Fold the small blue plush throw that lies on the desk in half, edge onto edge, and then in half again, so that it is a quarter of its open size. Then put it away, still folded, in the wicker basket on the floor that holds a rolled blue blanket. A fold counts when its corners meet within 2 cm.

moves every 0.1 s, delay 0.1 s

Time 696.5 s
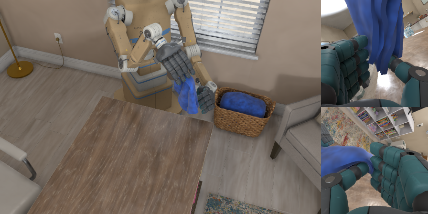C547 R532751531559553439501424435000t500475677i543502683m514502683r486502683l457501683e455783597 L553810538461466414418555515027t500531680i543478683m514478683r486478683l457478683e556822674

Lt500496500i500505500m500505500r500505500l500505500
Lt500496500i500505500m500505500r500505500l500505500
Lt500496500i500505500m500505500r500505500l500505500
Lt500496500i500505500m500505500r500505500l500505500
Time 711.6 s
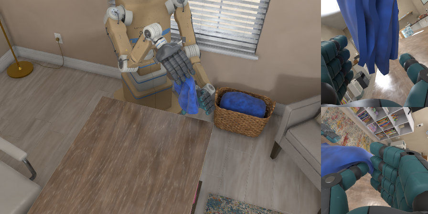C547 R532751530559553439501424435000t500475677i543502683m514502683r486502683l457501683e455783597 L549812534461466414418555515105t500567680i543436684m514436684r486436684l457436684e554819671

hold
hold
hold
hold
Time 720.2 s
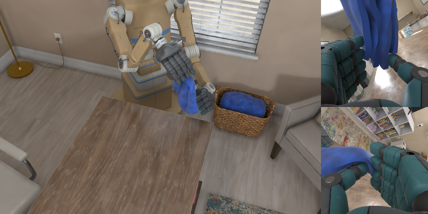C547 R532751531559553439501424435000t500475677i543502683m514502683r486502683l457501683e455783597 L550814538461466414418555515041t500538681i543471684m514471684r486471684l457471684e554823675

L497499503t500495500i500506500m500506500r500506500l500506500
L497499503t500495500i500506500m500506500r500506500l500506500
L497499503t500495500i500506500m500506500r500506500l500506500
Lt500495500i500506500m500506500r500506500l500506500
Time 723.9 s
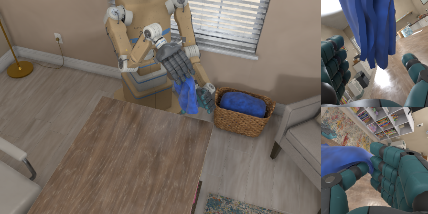C547 R532751531559553439501424435000t500475677i543502683m514502683r486502683l457501683e455783597 L550814538461466414418555515118t500573680i543429683m514429683r486429683l457429683e554822674

hold
L501497502
L501496502
hold
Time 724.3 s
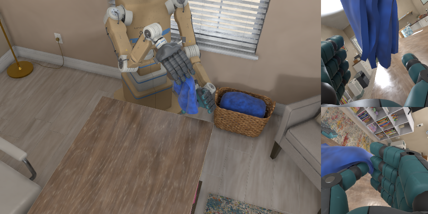C547 R532751530559553439501424435000t500475677i543502683m514502683r486502683l457501683e455783597 L551813538461466414418555515118t500574680i543429683m514429683r486429683l457429683e555822674

L501497503
L501497502
L501496502
hold
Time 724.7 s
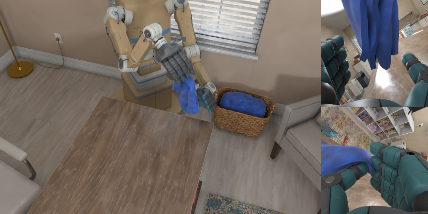C547 R532751531559553439501424435000t500475677i543502683m514502683r486502683l457501683e455783597 L552813538461466414418555515118t500574680i543429683m514429683r486429683l457429683e555822674

L501497503
hold
L501496502
hold
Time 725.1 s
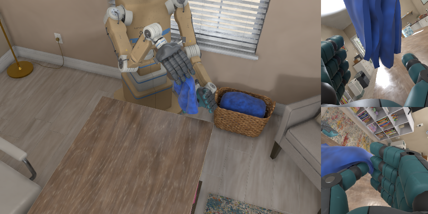C547 R532751531559553439501424435000t500475677i543502683m514502683r486502683l457501683e455783597 L552813538461466414418555515118t500574680i543429683m514429683r486429683l457429683e555822674

L500496502
L500497503
L501496503
hold
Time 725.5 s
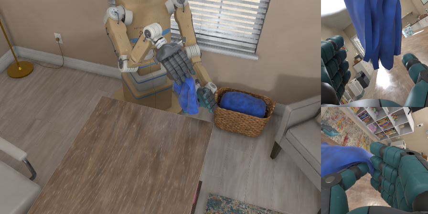C547 R532751531559553439501424435000t500475677i543502683m514502683r486502683l457501683e455783597 L553812538461466414418555515118t500574680i543429683m514429683r486429683l457429683e556822674

hold
hold
hold
hold
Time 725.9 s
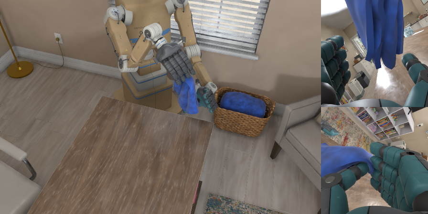C547 R532751531559553439501424435000t500475677i543502683m514502683r486502683l457501683e455783597 L553812538461466414418555515118t500574680i543429683m514429683r486429683l457429683e556822674

hold
hold
hold
hold
hold
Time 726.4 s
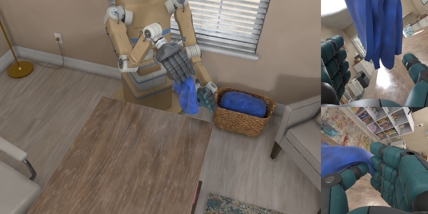C547 R532751531559553439501424435000t500475677i543502683m514502683r486502683l457501683e455783597 L553812538461466414418555515118t500574680i543429683m514429683r486429683l457429683e556822674

hold
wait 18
L500497502501502499500
L500497502502504498500
L500497502503506496500
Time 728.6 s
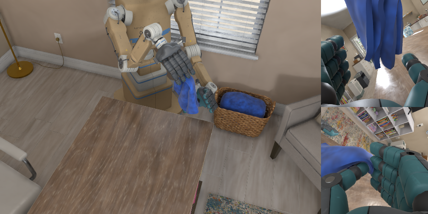C547 R532751531559553439501424435000t500475677i543502683m514502683r486502683l457501683e455783597 L553812537459467415419556517118t500574680i543429683m514429683r486429683l457429683e557820673

L500497503504507496500
L500495503504507496500
L500496503504506495500
L501496503503506496500
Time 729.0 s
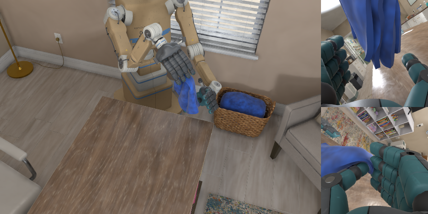C547 R532751531559553439501424435000t500475677i543502683m514502683r486502683l457501683e455783597 L553812537449474418425559528118t500574680i543429683m514429683r486429683l457429683e562816671

L500497503503505497500
hold
L499497503
hold
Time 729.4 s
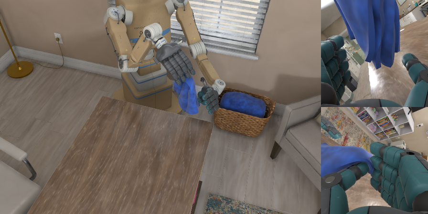C547 R532751531559553439501424435000t500475677i543502683m514502683r486502683l457501683e455783597 L553812537444479420428561534118t500574680i543429683m514429683r486429683l457429683e564813669

hold
L498497502t500495500i500505500m500505500r500505500l500505500
L497496500
L497496498i500505500m500505500r500505500l500505500
L497496498t500495500i500505500m500505500r500505500l500505500
L497496498t500495500i500505500m500505500r500505500l500505500
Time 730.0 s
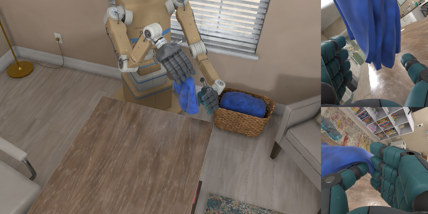C547 R532751531559553438501424435000t500475677i543502683m514502683r486502683l457501683e455783597 L553811536444479420428561534110t500570680i543434683m514434683r486434683l457434683e563811667

L496496498t500495500i500505500m500505500r500505500l500505500
L496496499t500495500i500505500m500505500r500505500l500505500
L497497501t500495500i500505500m500505500r500505500l500505500
Lt500495500i500505500m500505500r500505500l500505500
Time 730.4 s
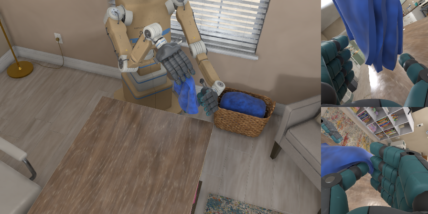C547 R532751531559553438501424435000t500475677i543502683m514502683r486502683l457501683e455783597 L552811534444479420428561534100t500565680i543440683m514440683r486440683l457440683e563808665

L499496503t500495500i500505500m500505500r500505500l500505500
Lt500495500i500505500m500505500r500505500l500505500
Lt500495500i500505500m500505500r500505500l500505500
Lt500495500i500505500m500505500r500505500l500505500
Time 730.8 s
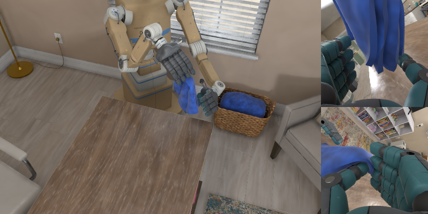C547 R532751531559553439501424435000t500475677i543502683m514502683r486502683l457501683e455783597 L552811533444479420428561534090t500561680i543445683m514445683r486445683l457445683e563807664

Lt500495500i500505500m500505500r500505500l500505500
L498497505t500495500i500505500m500505500r500505500l500505500
Lt500495500i500505500m500505500r500505500l500505500
L498497504500501500500t500495500i500505500m500505500r500505500l500505500
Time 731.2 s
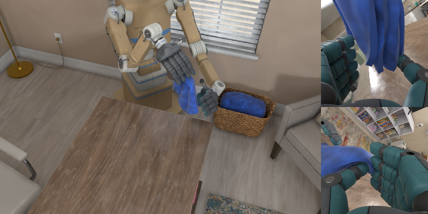C547 R532751531559553439501424435000t500475677i543502683m514502683r486502683l457501683e455783597 L552811533444479420428561534078t500555680i543451683m514451683r486451683l457451683e563808665

Lt500495500i500505500m500505500r500505500l500505500
Lt500495500i500505500m500505500r500505500l500505500
Lt500495500i500505500m500505500r500505500l500505500
L499496505t500495500i500505500m500505500r500505500l500505500
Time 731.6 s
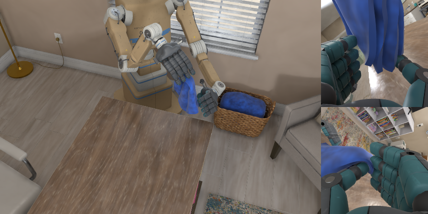C547 R532751530559553439501424435000t500475677i543502683m514502683r486502683l457501683e455783597 L552811533443479420429561534068t500551680i543457683m514457683r486457683l457457683e563806664

Lt500495500i500505500m500505500r500505500l500505500
Lt500495500i500505500m500505500r500505500l500505500
Lt500495500i500505500m500505500r500505500l500505500
Lt500495500i500505500m500505500r500505500l500505500
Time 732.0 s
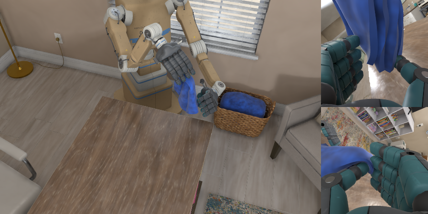C547 R532751531559553439501424435000t500475677i543502683m514502683r486502683l457501683e455783597 L552811533443479420429561534058t500546680i543462684m514462684r486462684l457462684e563806664

Lt500495500i500505500m500505500r500505500l500505500
Lt500495500i500505500m500505500r500505500l500505500
Lt500495500i500505500m500505500r500505500l500505500
Lt500495500i500505500m500505500r500505500l500505500
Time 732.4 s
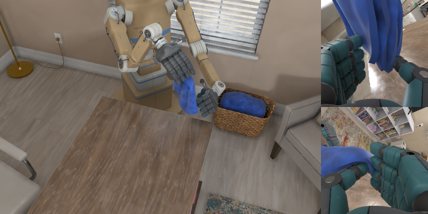C547 R532751531559553439501424435000t500475677i543502683m514502683r486502683l457501683e455783597 L552811533443479420429561534048t500542680i543468683m514468683r486468683l457468683e563806664

Lt500495500i500505500m500505500r500505500l500505500
Lt500495500i500505500m500505500r500505500l500505500
Lt500495500i500505500m500505500r500505500l500505500
Lt500495500i500505500m500505500r500505500l500505500
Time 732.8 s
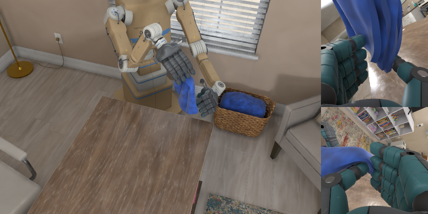C547 R532751531559553439501424435000t500475677i543502683m514502683r486502683l457501683e455783597 L552811533443479420429561534037t500537681i543474683m514474683r486474683l457474683e563806664

Lt500495500i500505500m500505500r500505500l500505500
Lt500495500i500505500m500505500r500505500l500505500
Lt500495500i500505500m500505500r500505500l500505500
Lt500495500i500505500m500505500r500505500l500505500
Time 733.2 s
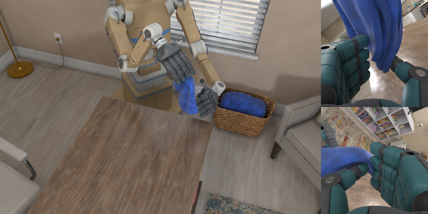C547 R532751531559553439501424435000t500475677i543502683m514502683r486502683l457501683e455783597 L552811533443479420429561534026t500532680i543480683m514480683r486480683l457480683e563806664

Lt500495500i500505500m500505500r500505500l500505500
Lt500495500i500505500m500505500r500505500l500505500
Lt500495500i500505500m500505500r500505500l500505500
Lt500495500i500505500m500505500r500505500l500505500
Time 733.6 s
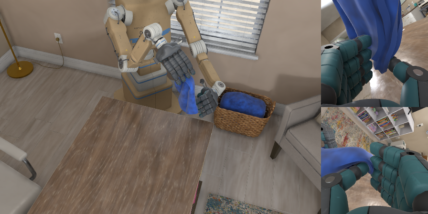C547 R532751531559553439501424435000t500475677i543502683m514502683r486502683l457501683e455783597 L552811533443479420429561534016t500527680i543485683m514485683r486485683l457485683e563806664

Lt500495500i500505500m500505500r500505500l500505500
Lt500495500i500505500m500505500r500505500l500505500
Lt500495500i500505500m500505500r500505500l500505500
Lt500495500i500505500m500505500r500505500l500505500
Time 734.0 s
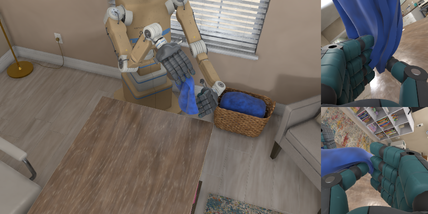C547 R532751531559553439501424435000t500475677i543502683m514502683r486502683l457501683e455783597 L552811533443479420429561534007t500523681i543491684m514491684r486491684l457491684e563806664

Lt500494500i500505500m500505500r500505500l500505500
Lt500494498i500503499m500503499r500503499l500503499
Lt500484494i500507497m500507497r500507497l500507497
Lt500475489i500511495m500511495r500511495l500511495
Lt500473487i500512494m500512494r500512494l500512494
Li500512495m500512495r500512495
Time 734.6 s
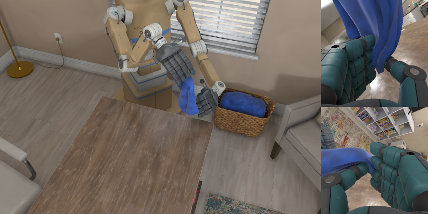C547 R532751531559553439501424435000t500475677i543502683m514502683r486502683l457501683e455783597 L552811533443479420429561534002t500521681i543493684m514493684r486493684l457493684e563806664

Ll500511495
Lt500474488
hold
hold
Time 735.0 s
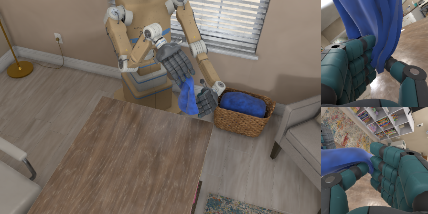C547 R532751531559553439501424435000t500475677i543502683m514502683r486502683l457501683e455783597 L552811533444479420429561534002t500521681i543493684m514493684r486493684l457494684e563806664

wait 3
Lt500475489i500510496m500510496r500510496l500510496
L499496505t500485494i500501498m500501498r500501498l500501498
L499495504t500499498i500488499m500489499r500489499l500488499
L500495504t500506500i500487499m500487499r500487499l500487499
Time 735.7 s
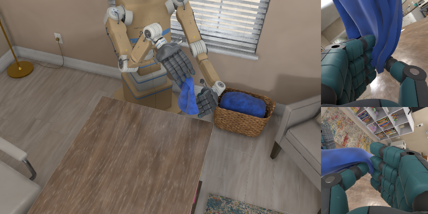C547 R532751531559553439501424435000t500475677i543502683m514502683r486502683l457501683e455783597 L552811533444479420429561534003t500521680i543492684m514492684r486492684l457492684e563806664

Lt500508500i500486500m500484500r500484500l500486500
Lt500509501m500486501
L499495504t500504500m500494500r500494500
L500495504m500498500r500498500
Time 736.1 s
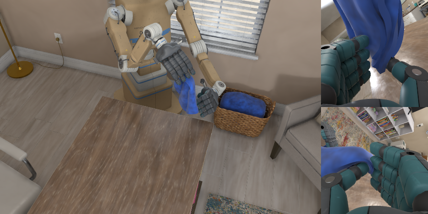C547 R532751531559553439501424435000t500475677i543502683m514502683r486502683l457501683e455783597 L552811533443479420429561534025t500527680i543476683m514476683r486476683l457476683e563806663

L501495504
L502496504
L503495504
L503495504
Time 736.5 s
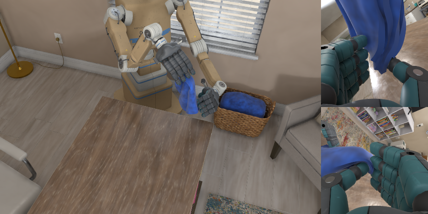C547 R532751531559553438501424435000t500475677i543502683m514502683r486502683l457501683e455783597 L554810532443479420429561534026t500527680i543476683m514476683r486476683l457476683e564803662

L502494504499500500500
L500494505499501500500
L493466502493502497500e498453476
L498495507501500500500e498467484
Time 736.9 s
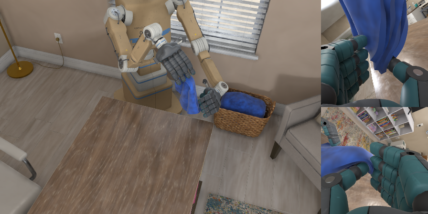C547 R532751530559553438501424435000t500475677i543502683m514502683r486502683l457501683e455783597 L555809531443477421429562534026t500527680i543476683m514476683r486476683l457476683e564790655

L499511510505499501500e499490496
hold
L497492506
hold
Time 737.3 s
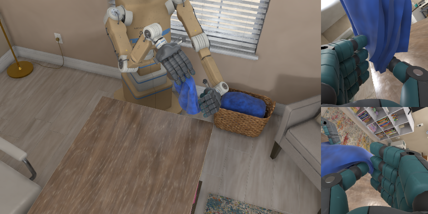C547 R532751530559553439501424435000t500475677i543502683m514502683r486502683l457501683e455783597 L555809531443478421429562534026t500527680i543476683m514476683r486476683l457476683e564786654

hold
hold
hold
hold
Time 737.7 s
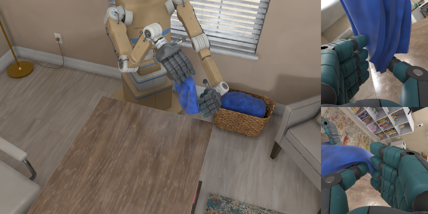C547 R532751531559553439501424435000t500475677i543502683m514502683r486502683l457501683e455783597 L555810531443478421429562534026t500527680i543476683m514476683r486476683l457476683e564787654

hold
hold
hold
hold
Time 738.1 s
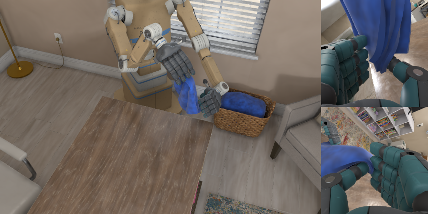C547 R532751530559553439501424435000t500475677i543502683m514502683r486502683l457501683e455783597 L556810531443478421429562534026t500527680i543476683m514476683r486476683l457476683e564787654

hold
hold
hold
hold
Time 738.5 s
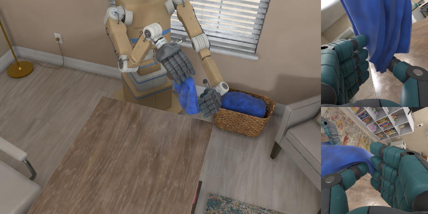C547 R532751530559553439501424435000t500475677i543502683m514502683r486502683l457501683e455783597 L556810531443478421429562534026t500527680i543476683m514476683r486476683l457476683e564787654

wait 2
R499498503
R497499504
R495500504
R494500504
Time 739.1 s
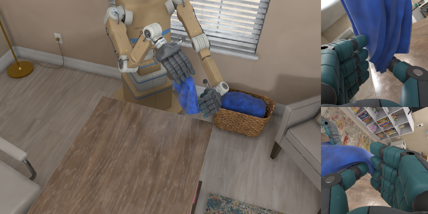C547 R531751531559553438501424435000t500475677i543502683m514502683r486502683l457501683e454784597 L556810531443478421429562534026t500527680i543476683m514476683r486476683l457476683e564788654

R494500505 L497495508
R494500505
R494499505
R495499505
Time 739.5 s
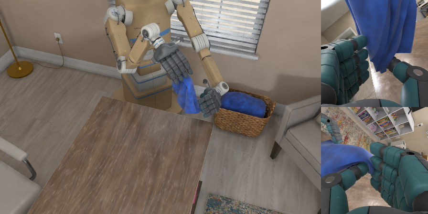C547 R528752533559553438501424435000t500475677i543502683m514502683r486502683l457501683e452785597 L555810531443478421429562534026t500527680i543476683m514476683r486476683l457476683e564787654

R496499505
R496499504
hold
hold
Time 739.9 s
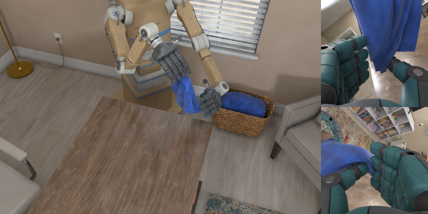C547 R526752534559553438501424435000t500475677i543502683m514502683r486502683l457501683e451786597 L555810531443478421429562534026t500527680i543476683m514476683r486476683l457476683e564787654

hold
R500498502
hold
R500498502
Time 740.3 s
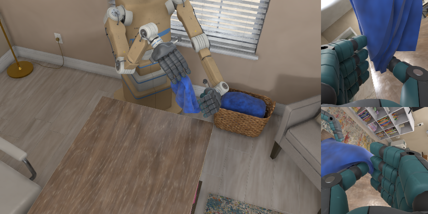C547 R526752534559553439501424435000t500475677i543502683m514502683r486502683l457501683e451786597 L555810531443478421429562534026t500527680i543476683m514476683r486476683l457476683e564787654

R501498502
hold
hold
hold
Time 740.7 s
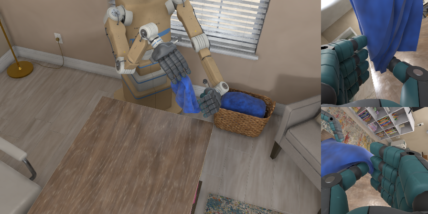C547 R527752534559553439501424435000t500475677i543502683m514502683r486502683l457501683e451786597 L555810531443478421429562534026t500527680i543476683m514476683r486476683l457476683e564787654

hold
hold
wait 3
L504533513509498503500t500499500i500501500m500501500r500501500l500501500e503535518
L496496508500499500500t500496500i500505500m500505500r500505500l500505500e503542520
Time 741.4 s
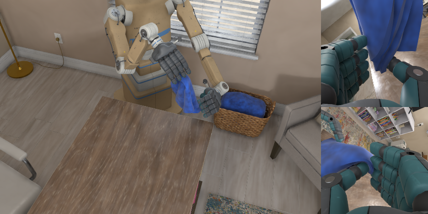C547 R526752534559553439501424435000t500475677i543502683m514502683r486502683l457501683e451786597 L556815532444482419428559537026t500527680i543476683m514476683r486476683l457476683e565792656

hold
R499496503500500500500 L492475505t500496500i500504500m500504500r500504500l500504500
Lt500496500i500505500m500505500r500505500l500505500
R500499501 Lt500496500i500505500m500505500r500505500l500505500
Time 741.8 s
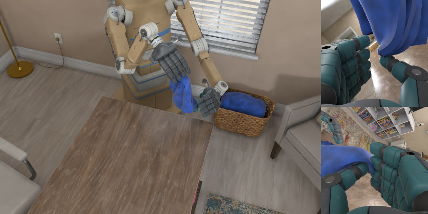C547 R526752534559553439501424435000t500475677i543502683m514502683r486502683l457501683e451786597 L555810532443478420429562534017t500524680i543481683m514481683r486481683l457481683e565801661

L497497506t500496500i500505500m500505500r500505500l500505500
L497497507t500496500i500505500m500505500r500505500l500505500
Lt500496500i500505500m500505500r500505500l500505500
Lt500496500i500505500m500505500r500505500l500505500
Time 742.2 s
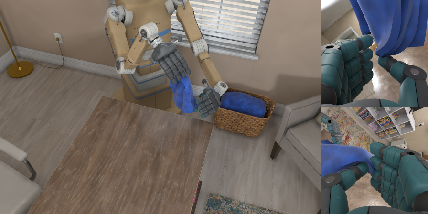C547 R527752534559553439501424435000t500475677i543502683m514502683r486502683l457501683e451786597 L555810532443478420429562534007t500520680i543487683m514487683r486487683l457487683e565802661

Lt500496500i500505500m500505500r500505500l500505500
Lt500496500i500505500m500505500r500505500l500505500
Lt500496500i500505500m500505500r500505500l500505500
Lt500496500i500505500m500505500r500505500l500505500
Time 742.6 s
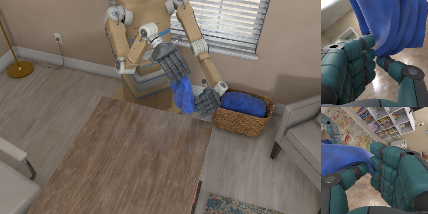C547 R527752534559553439501424435000t500475677i543502683m514502683r486502683l457501683e451786597 L555810532443478420429562534000t500516680i543493683m514493683r486493683l457493683e565802661

Lt500496500
Lt500496500
Lt500495500
hold
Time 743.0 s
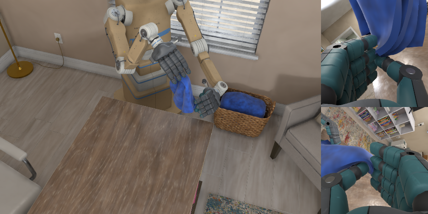C547 R527752534559553439501424435000t500475677i543502683m514502683r486502683l457501683e451786597 L555810532443478420429562534000t500514681i543495684m514495684r486495684l457495684e565802661

Lt500494500
Lt500494500
Lt500496498i500502499m500502499r500502499l500502499
Lt500487493i500506497m500506497r500506497l500506497
Lt500479489i500510496m500510496r500510496l500510496
Lt500475486i500512495m500512495r500512495l500512495
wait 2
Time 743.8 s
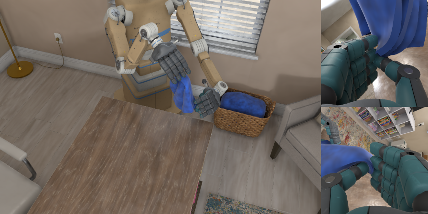C547 R527752534559553439501424435000t500475677i543502683m514502683r486502683l457501683e451786597 L555810532443478420429562534000t500510680i543497684m514497684r486497684l457497684e565802661

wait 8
L502500509t500483491i500504497m500504497r500504497l500504497
L506505512t500514502i500477503m500480503r500480503l500477503
L508506514t500542504i500447503m500449503r500449503l500447503
L508504515t500562501i500441501m500444501r500444501l500441501
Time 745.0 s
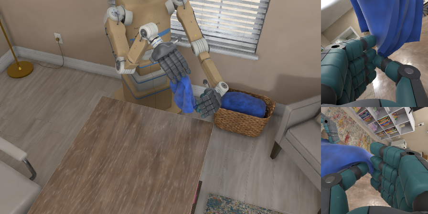C547 R527752534559553439501424435000t500475677i543502683m514502683r486502683l457501683e451786597 L558813534444478420429562534014t500518681i543478686m514478686r486478686l457478686e566801661

L506505516m500459499r500459499
L503506517501500500500t500538496m500479497r500479497
L498505518i500486497m500486497r500486497l500486497
L494502519t500511498
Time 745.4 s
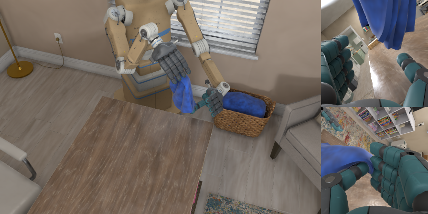C547 R527752534559553439501424435000t500475677i543502683m514502683r486502683l457501683e451786597 L560817539444479420429561534107t500568681i543435685m514435685r486435685l457435685e567809667

L491501518500499500500
L491500517
L492500516500500500500
L493501515
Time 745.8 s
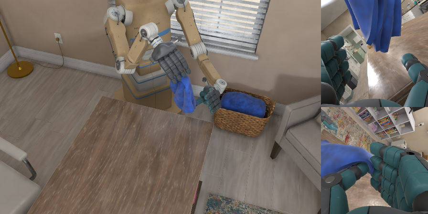C547 R527752534559553439501424435000t500475677i543502683m514502683r486502683l457501683e451786597 L557818546444480419429561534118t500573681i543429683m514429683r486429683l457429683e565821677

L495500510
hold
hold
hold
